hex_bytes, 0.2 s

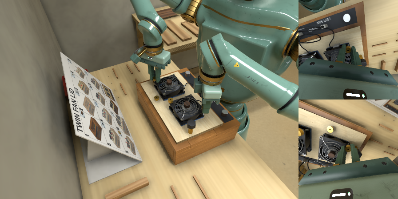R -9 497 607, 0 100 0, -84 0 55, 17. L 154 496 442, 1 100 0, -9 0 -100, 17. Base. Camera 660, -5 71 70, 100 6 0

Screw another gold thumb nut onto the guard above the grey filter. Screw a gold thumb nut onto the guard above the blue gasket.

80080180080F7FFD64FFF7FC7F98017F2809D62FFF800800800
